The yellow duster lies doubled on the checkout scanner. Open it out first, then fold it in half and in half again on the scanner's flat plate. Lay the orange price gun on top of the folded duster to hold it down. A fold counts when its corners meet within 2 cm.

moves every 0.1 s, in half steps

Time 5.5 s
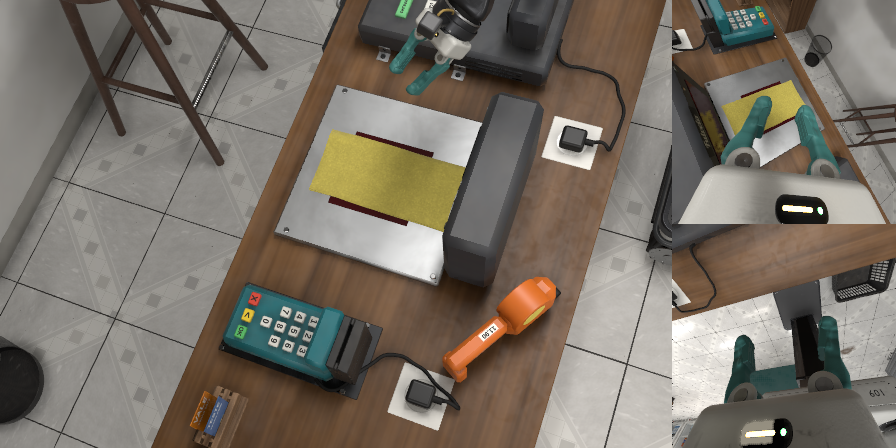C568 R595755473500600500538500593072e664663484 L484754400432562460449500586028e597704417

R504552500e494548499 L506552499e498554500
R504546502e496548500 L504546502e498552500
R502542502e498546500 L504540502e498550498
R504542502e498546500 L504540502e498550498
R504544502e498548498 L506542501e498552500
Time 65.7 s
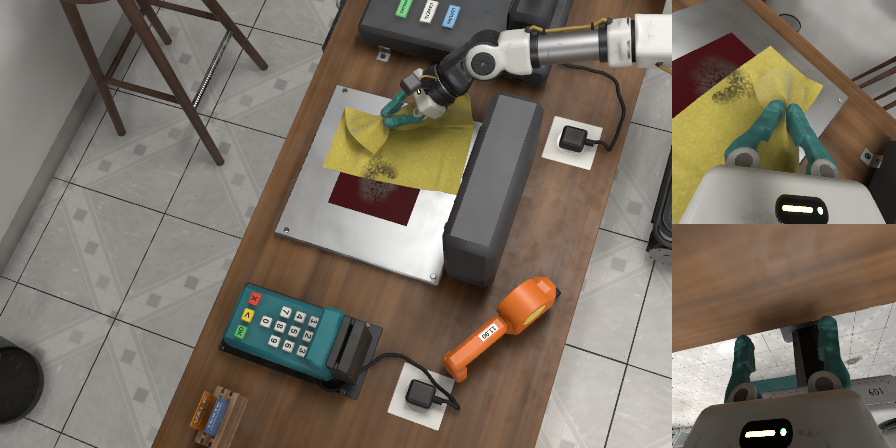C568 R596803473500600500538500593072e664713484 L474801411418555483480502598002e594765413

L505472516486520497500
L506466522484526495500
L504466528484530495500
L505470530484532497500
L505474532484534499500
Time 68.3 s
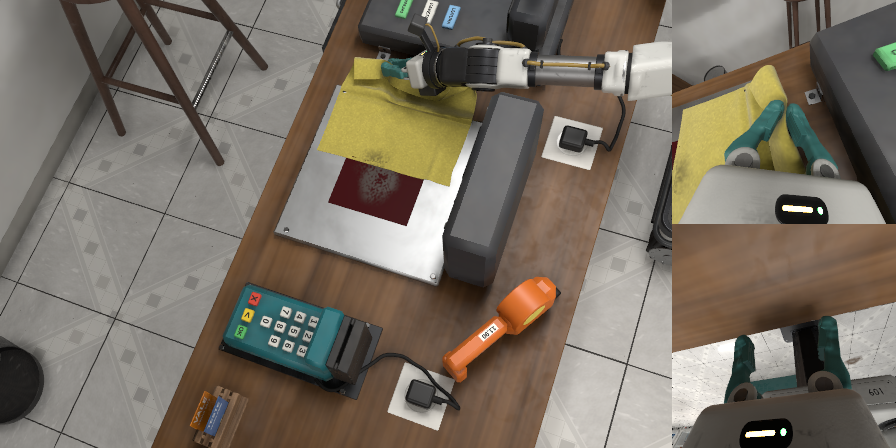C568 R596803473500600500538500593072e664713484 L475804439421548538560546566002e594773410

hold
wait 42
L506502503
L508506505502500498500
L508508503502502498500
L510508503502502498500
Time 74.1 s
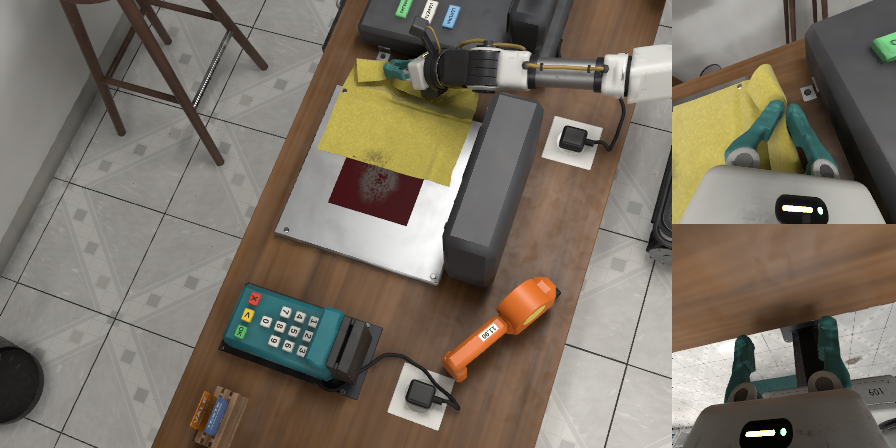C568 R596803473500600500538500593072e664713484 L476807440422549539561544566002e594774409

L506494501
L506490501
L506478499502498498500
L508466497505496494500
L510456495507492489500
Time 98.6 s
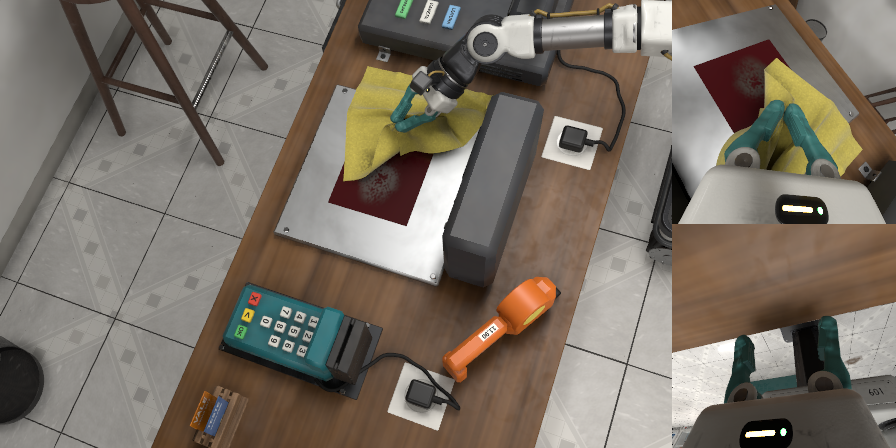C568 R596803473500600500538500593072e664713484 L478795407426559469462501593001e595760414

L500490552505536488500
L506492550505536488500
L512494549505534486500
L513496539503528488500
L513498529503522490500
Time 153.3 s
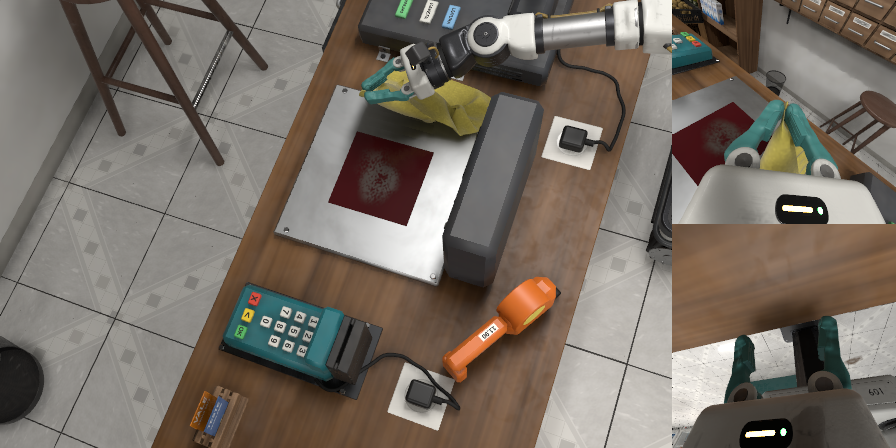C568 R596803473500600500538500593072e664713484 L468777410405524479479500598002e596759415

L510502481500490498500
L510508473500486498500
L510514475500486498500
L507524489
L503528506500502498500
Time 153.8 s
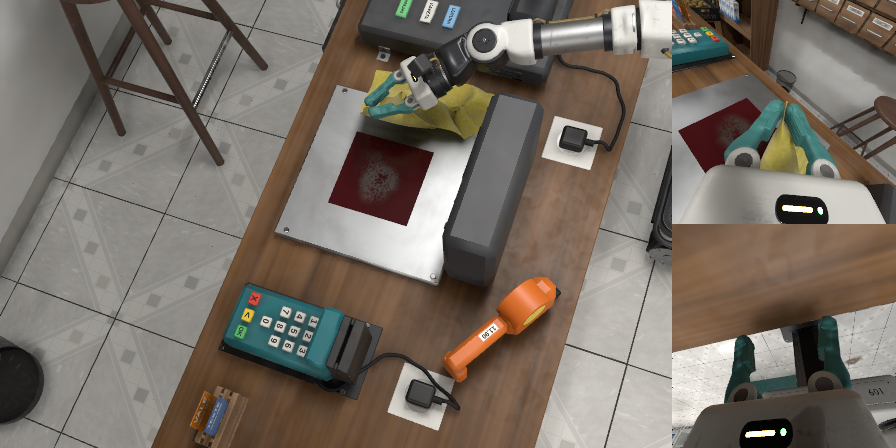C568 R596803473500600500538500593072e664713484 L469781405408526471470501595002e595761415

L500522522500512498500
L499514530502518496500
L501506534502520496500
L502502528502518496500
L504496518
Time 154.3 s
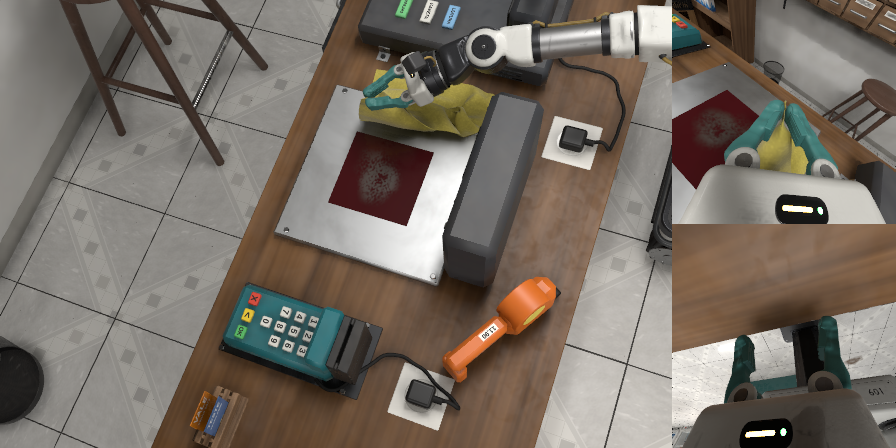C568 R596803473500600500538500593072e664713484 L468784412406530484484500599002e595762414

hold
hold
hold
hold
hold
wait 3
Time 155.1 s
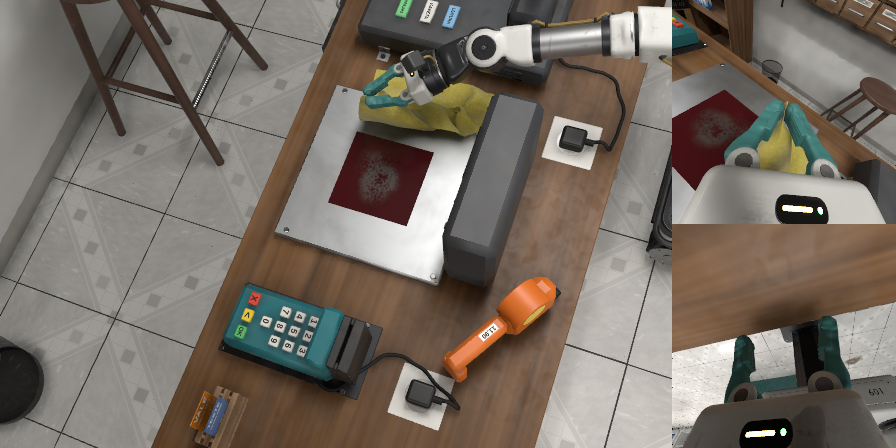C568 R596803473500600500538500593072e664713484 L467784412406530485484500599002e595763414

hold
hold
hold
hold
hold
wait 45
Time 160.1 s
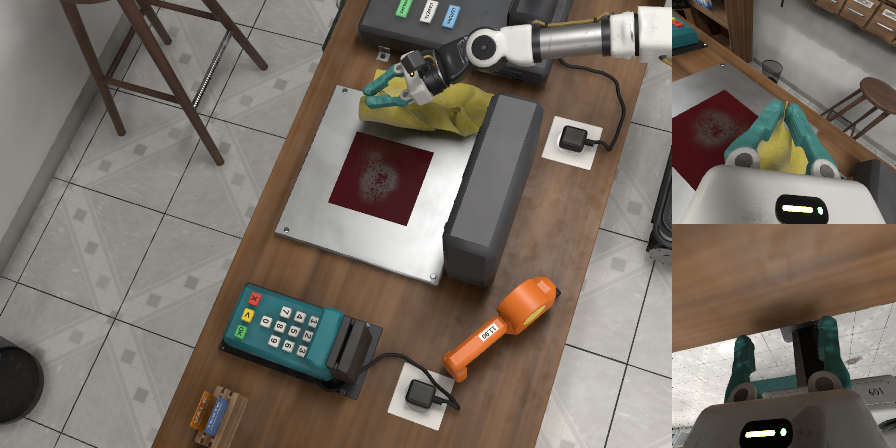C568 R596803473500600500538500593072e664713484 L467784412406530485484500599002e595763414

hold
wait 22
L503500516500508498500
L503502530500516498500
L504504544500524496500
L504508552502528496500
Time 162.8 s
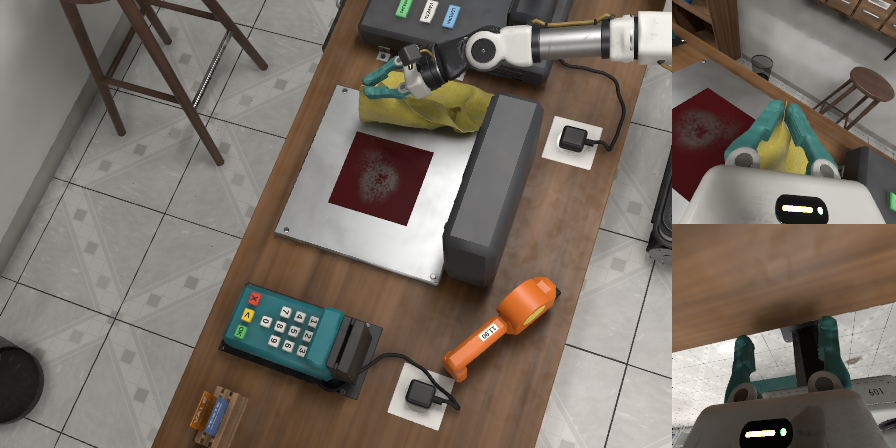C568 R596803473500600500538500593072e664713484 L467785419405532496496501600002e595763413

L507512556502530496500
L509518555500528498500
L513524555500528498500
L514528551500528498500
L514532547500526498500
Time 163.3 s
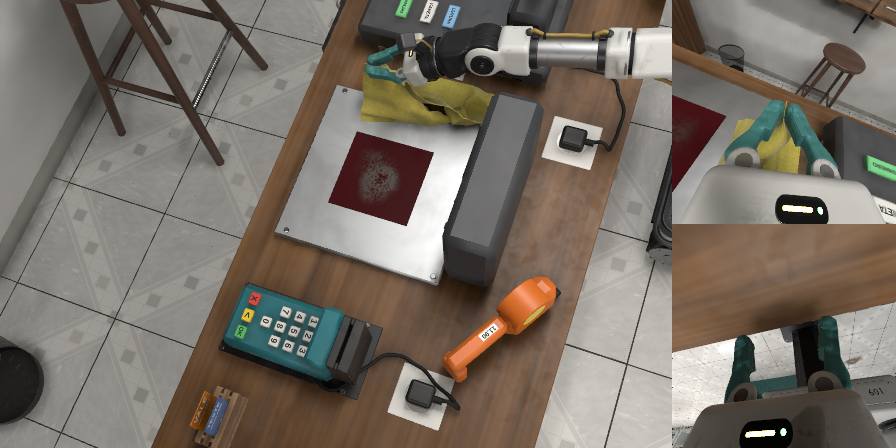C568 R596803473500600500538500593072e664713484 L468791432408534518520501598002e594767411

L514534541500522500500
L515536535500518502500
L515538531502516502500
L512532523502512502500
L509526515500508502500
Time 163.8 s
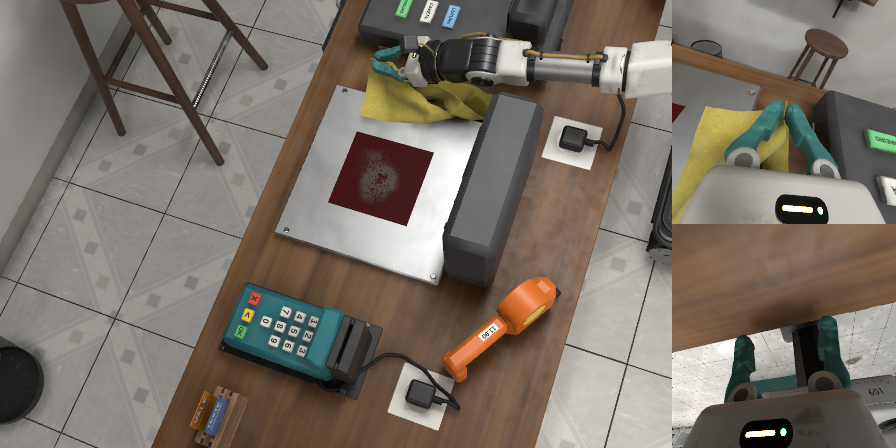C568 R596803473500600500538500593072e664713484 L470801439411533530532500595002e594775411

L509512507
L508502503500502500500
hold
hold
L504498502
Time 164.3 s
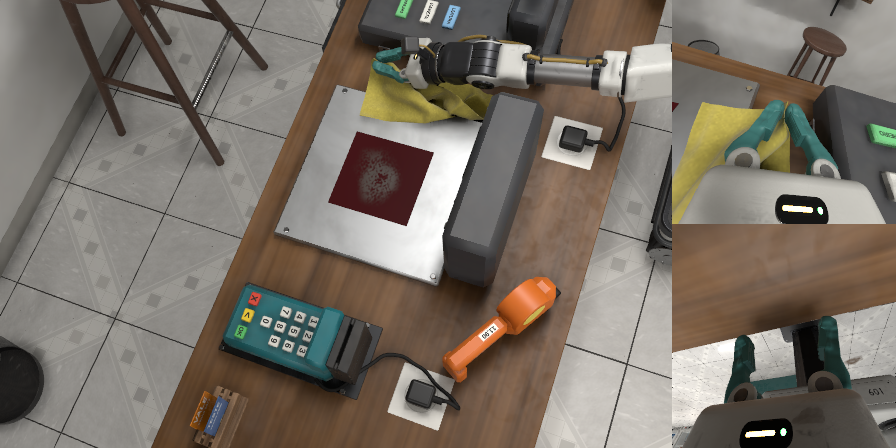C568 R596803473500600500538500593072e664713484 L471802440411533531533500594002e594776410

hold
hold
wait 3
L506494501
hold
hold
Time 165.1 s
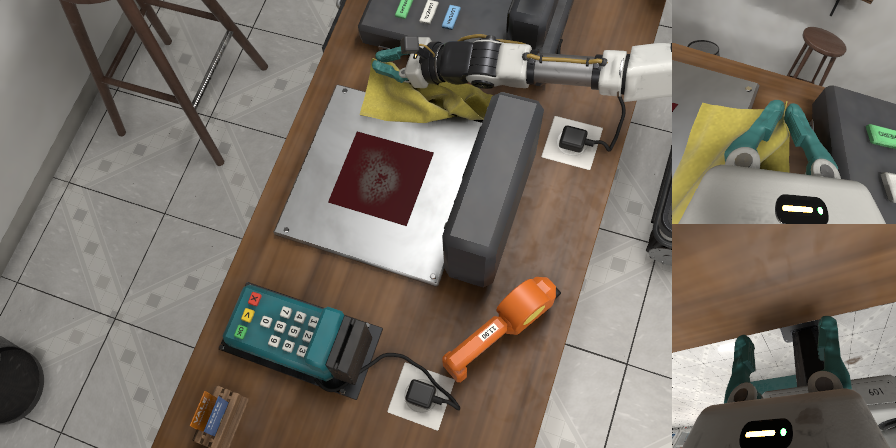C568 R596803473500600500538500593072e664713484 L471801440411533531533500594002e594776410

hold
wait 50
L506502501500500502500
L506506501500502502500
L506508501500502504500
L506510501502502504500
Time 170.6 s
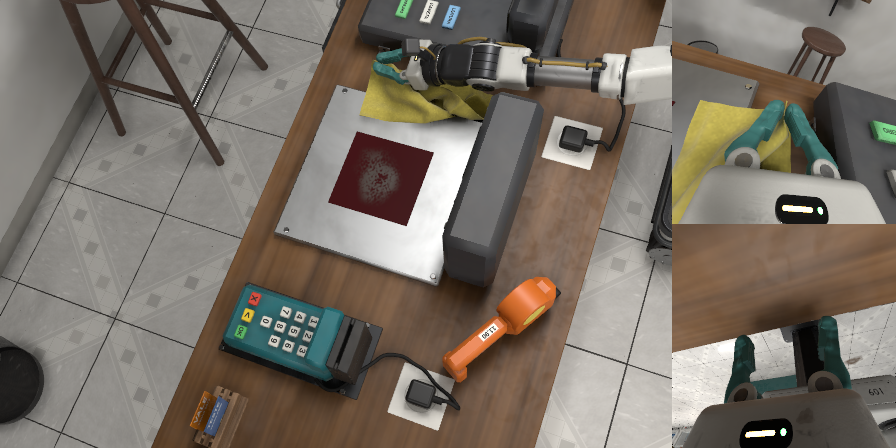C568 R596803473500600500538500593072e664713484 L471803440411532532534500594002e594777410

L506508501502502504500
L506508501
L506502501500500502500
hold
hold
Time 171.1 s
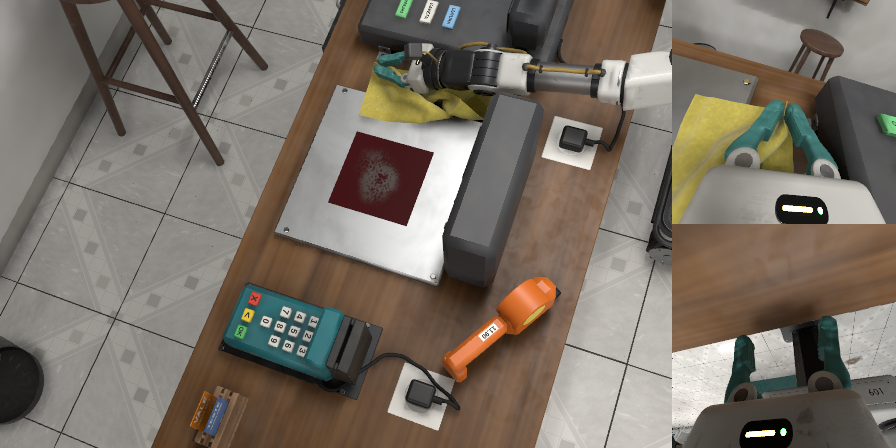C568 R596803473500600500538500593072e664713484 L471805440410530533535500594002e594778409

hold
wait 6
L504498502500500500515
hold
L506496501500502500500
hold
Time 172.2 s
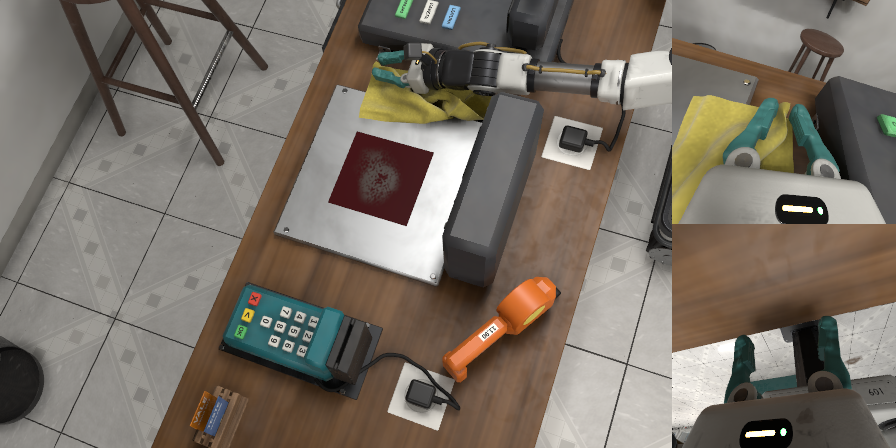C568 R596803473500600500538500593072e664713484 L471805440411530533535500594017e594779409

L506494501
L506494501500500498500
L506484501498500496500
L508474499497500492500
L510462497495500490500
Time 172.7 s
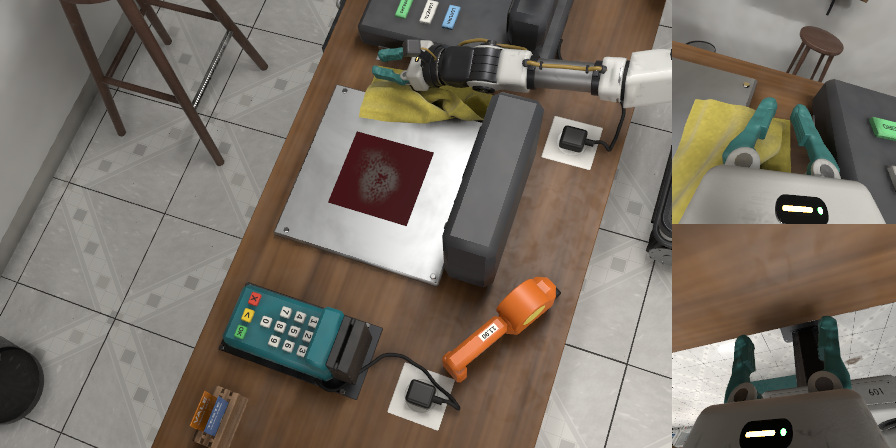C568 R596803473500600500538500593072e664713484 L471803440412533534536500593017e594776408

L514456497495498486500
L523460492492498479500
L533466485487498471500
L540470481487498465500
L546470480487498463500
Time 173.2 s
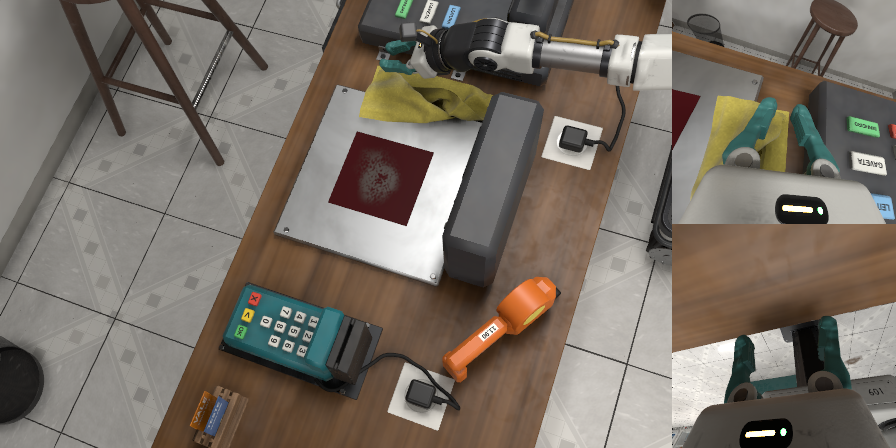C568 R596803473500600500538500593072e664713484 L476794437420552529534500594017e595763405

L550474480487498461500
L552478479487500461500
L556488479487500461500
L560496477487498463500
L556500477489498469500
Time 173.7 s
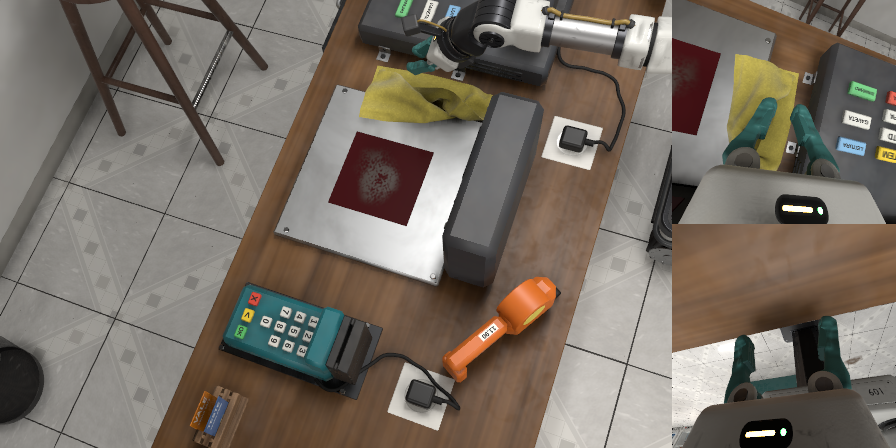C568 R596803473500600500538500593072e664713484 L489790431441578520532500595017e597755404

L549500482492500475500e506480499
L531500491494500482500
hold
hold
hold
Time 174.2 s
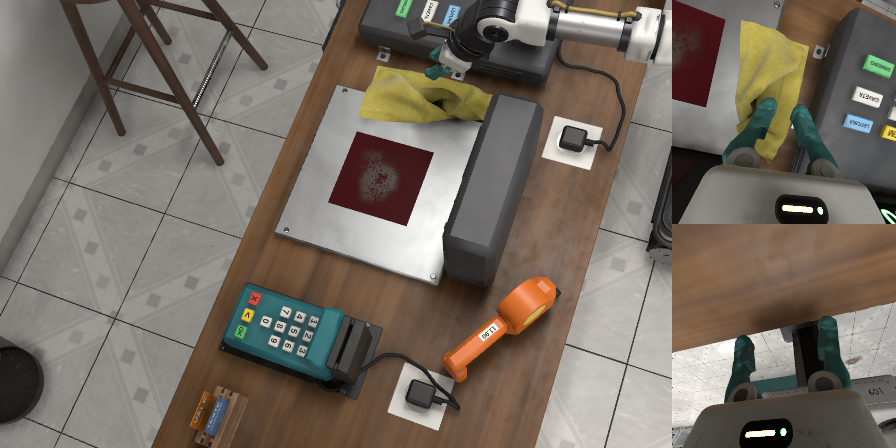C568 R596803473500600500538500593072e664714484 L495791429451586516532500595017e598752405

hold
hold
hold
L502498502
hold
hold
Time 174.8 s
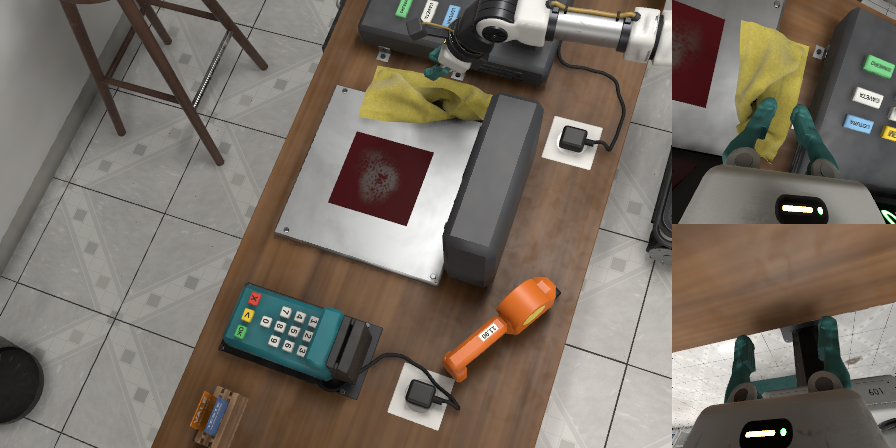C568 R596803473500600500538500593072e664713484 L495791429451586517532500595017e597753405

L504498502
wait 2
L506506496494502499503
L509518489486502497500
L509528483481502494500
L508530481479502494500
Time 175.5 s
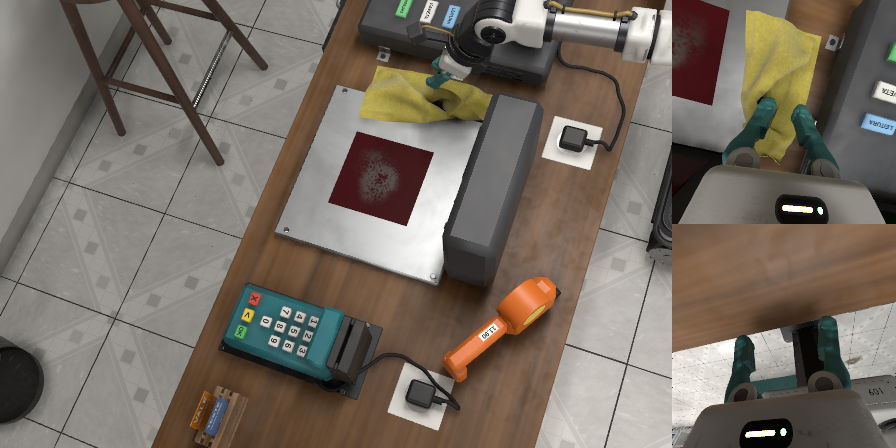C568 R596803473500600500538500593072e664714484 L495795426454588509534508594020e597754406

L507528487486502495500
L504524496492502499500
L502520498
L502516500
hold
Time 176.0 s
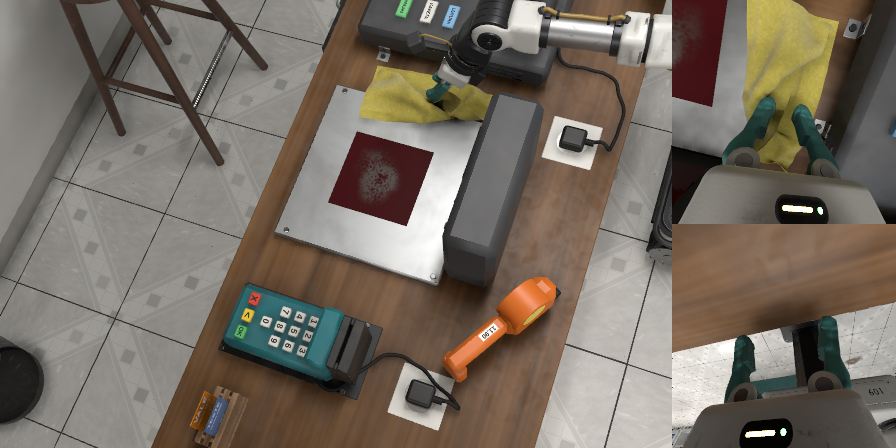C568 R596803473500600500538500593072e664713484 L495801425455589505535513593020e596756407

L502500502
hold
hold
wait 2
L502504502
L500510502
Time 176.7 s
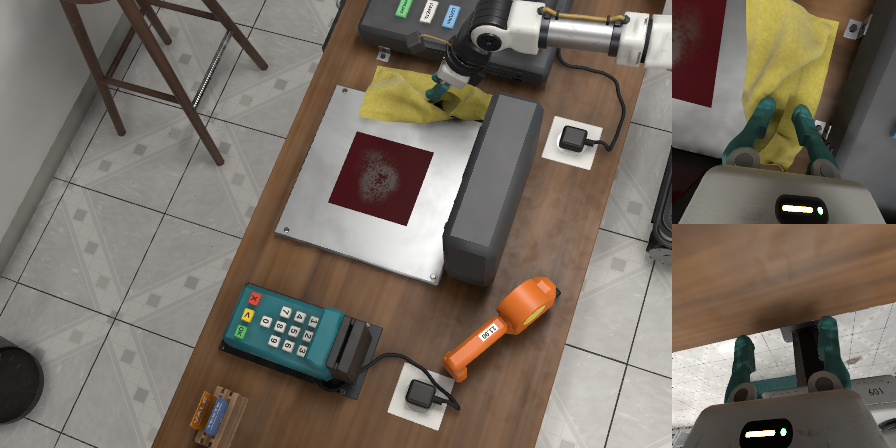C568 R596803473500600500538500593072e664713484 L495802425455589505535513593020e596757407

L500514502500500502500
L500512502
L502506502500500502500
hold
hold
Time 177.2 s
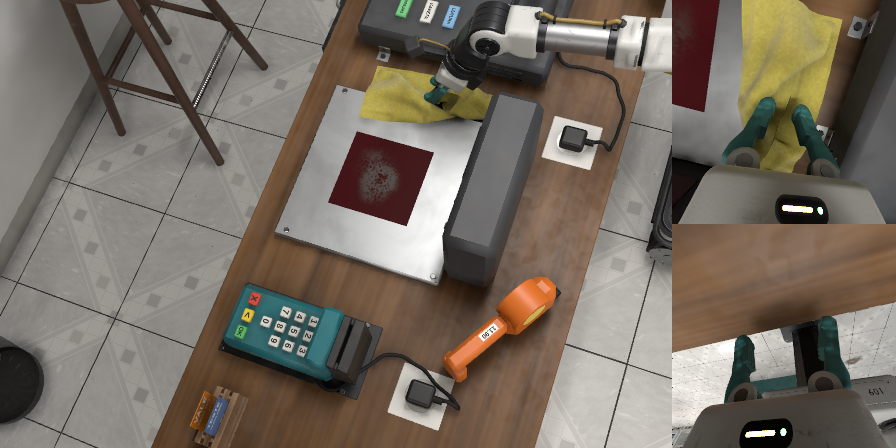C568 R596803473500600500538500593072e664713484 L494805425454589505534513593020e596759407

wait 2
L504500502500500500480
hold
L504500502
L504500500
hold
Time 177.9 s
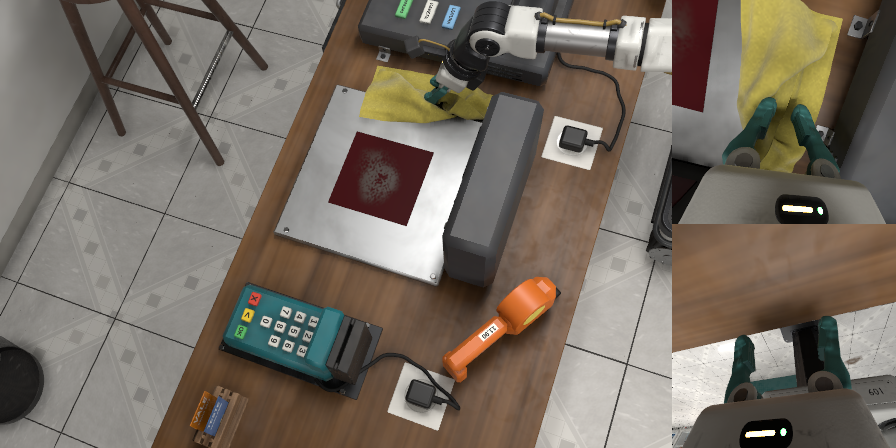C568 R596803473500600500538500593072e664713484 L494805425454589505534513593010e596759407

hold
hold
hold
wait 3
L512492499498500496500
L522488496497500490500
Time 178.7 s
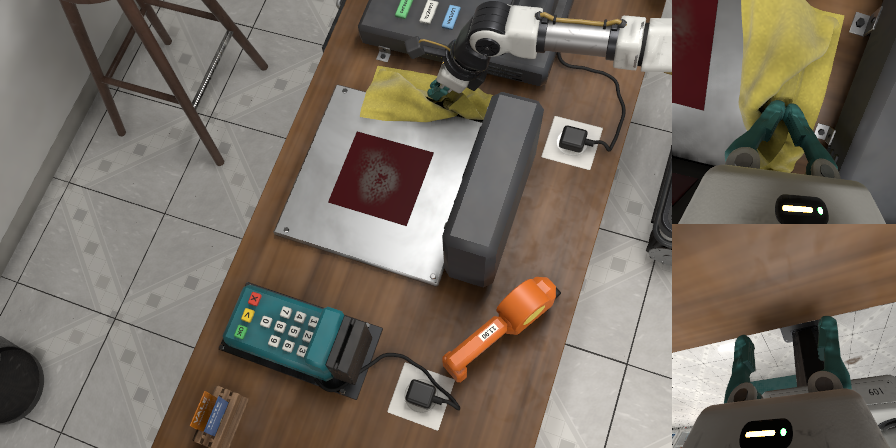C568 R596803473500600500538500593072e664714484 L495805425456590504535513593000e596759407

L532484493497500486500
L538484493496498482500
L540488493494498480500
L540494493494500478500
L538496493494500480500
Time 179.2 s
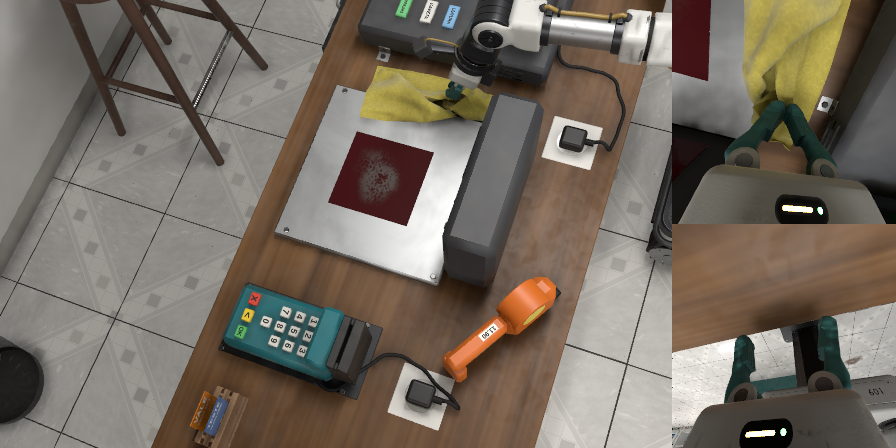C568 R596803473500600500538500593072e664714484 L503803423471596500536511593000e596756407

L534496493497500484500
L522496496497500490500
hold
hold
hold
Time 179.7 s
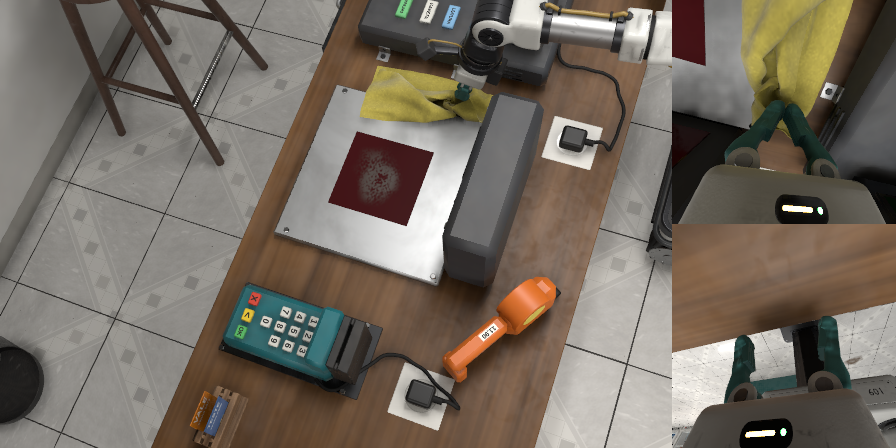C568 R596803473500600500538500593072e664714484 L506803422476597499537510593000e596755407

hold
L496492502499500506536
L486488505499500512500
L479488508497500516500
L475492508498500518500
L473500508498498518500
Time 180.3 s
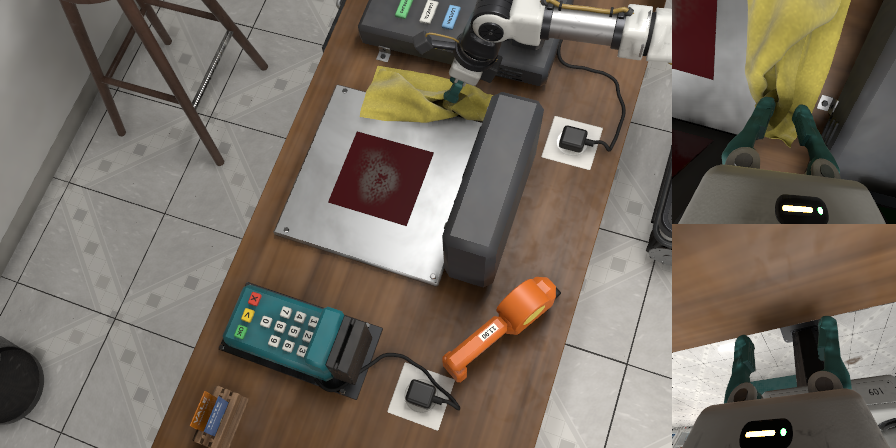C568 R596803473500600500538500593072e664713484 L502801423467594497535515592034e596755408

L473504510498500518500
L479510508497500514500
L489512507499500510500
L496516502
L500518500498500502500
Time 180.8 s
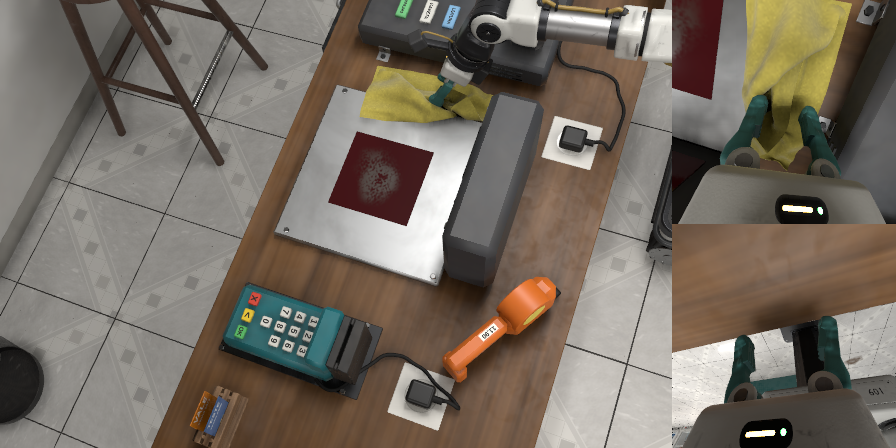C568 R596803473500600500538500593072e664713484 L497804425458591496533519592036e596757409

L502518500
L502518502
L504514502
L504512502498500498500
L504506500
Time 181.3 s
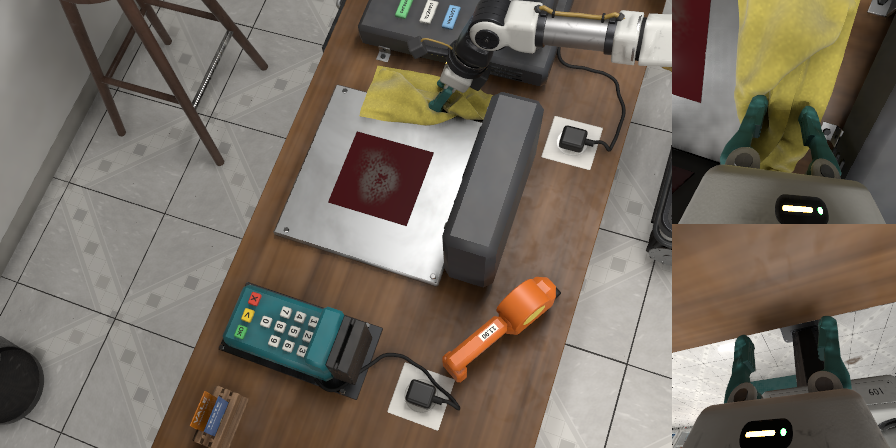C568 R596803473500600500538500593072e664713484 L497809425458591495533520592036e595759409

L504502502500500500500
hold
L504496500
hold
L504498500500500500464
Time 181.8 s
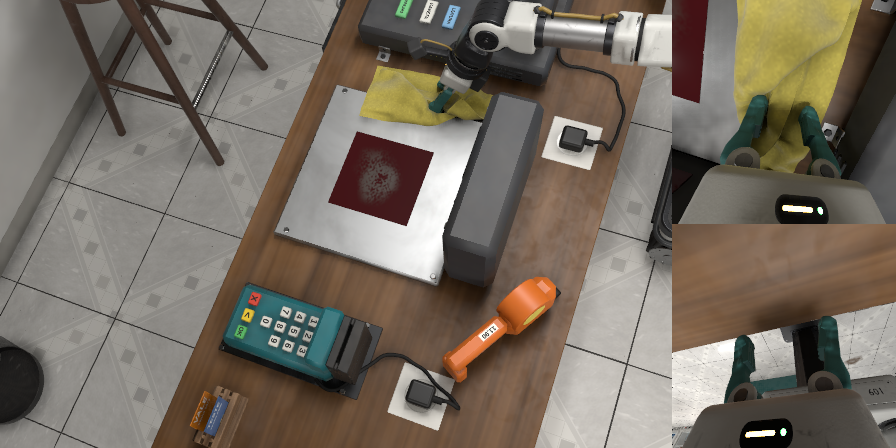C568 R596803473500600500538500593072e664713484 L497810425458591495533520592036e595760409

hold
L506500499
hold
L506498499
hold
hold
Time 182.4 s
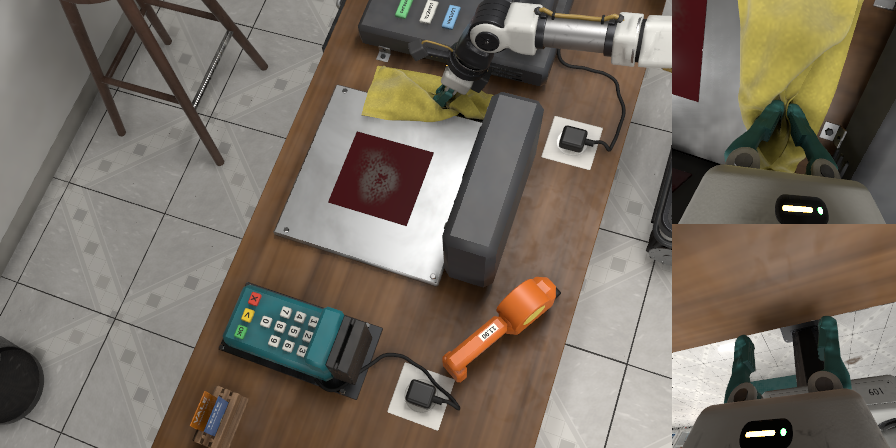C568 R596803473500600500538500593072e664714484 L497810424458591495533520592002e595759408

hold
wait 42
L512490499500500496500
L520482496499500490500
L528476494499498486500
L531476491501498484500
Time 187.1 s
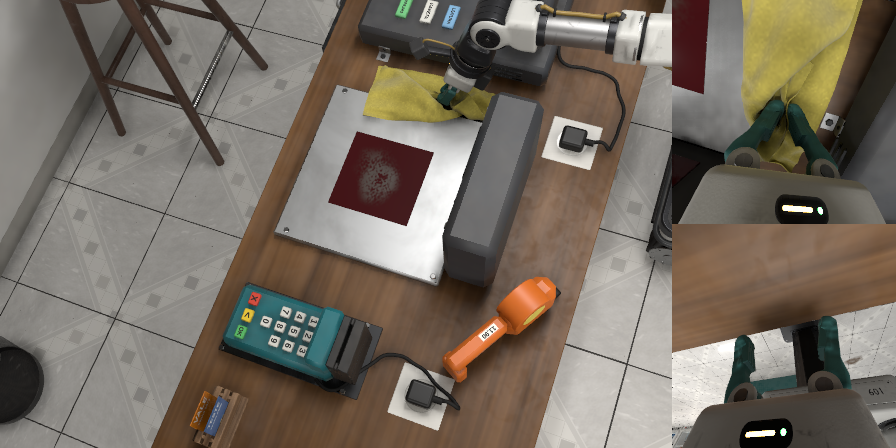C568 R596803473500600500538500593072e664713484 L500807424463593495534519592002e596758408

L533478489498500482500
L535480489498500482500
L533482489499500484500
L529484491499500486500
L520488494
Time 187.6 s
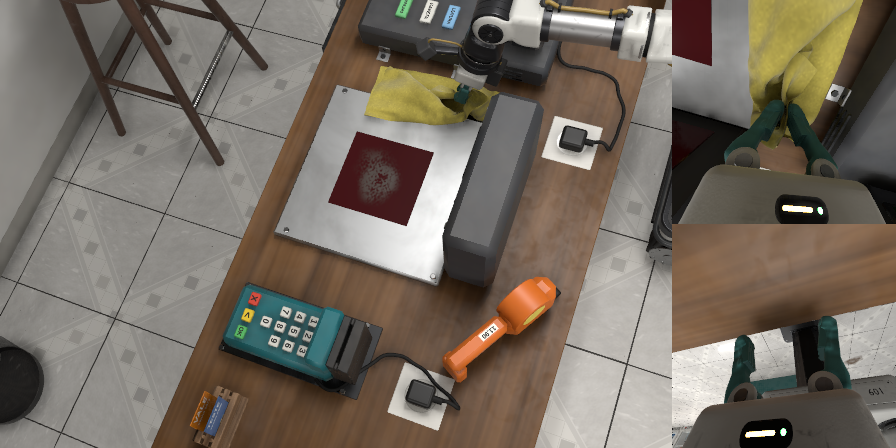C568 R596803473500600500538500593072e664714484 L507803421476597494536515592002e596755408

hold
L506498499
hold
hold
hold
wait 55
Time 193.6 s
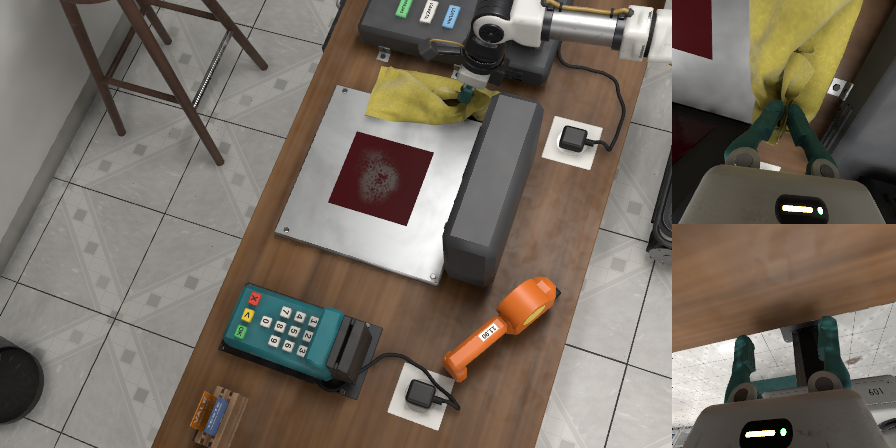C568 R596803473500600500538500593072e664714484 L508802420478597494536514592002e597755407

L510502499498498496500
L518506496497498490500
L524508494497498488500
L526510494497500488500
L522514494495500490500
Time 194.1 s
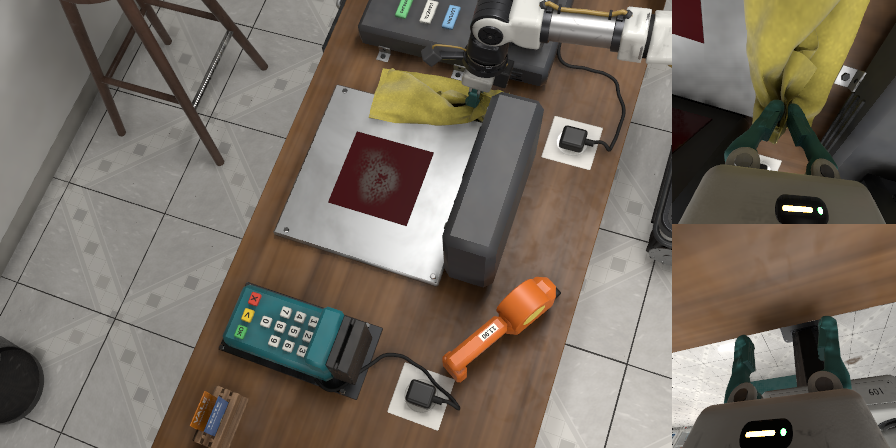C568 R596803473500600500538500593072e664714484 L511805419486599491537514592002e596755407

L518516496497500490500
L514514499497500492500
L512510499
L510506499498500498500
L506500499
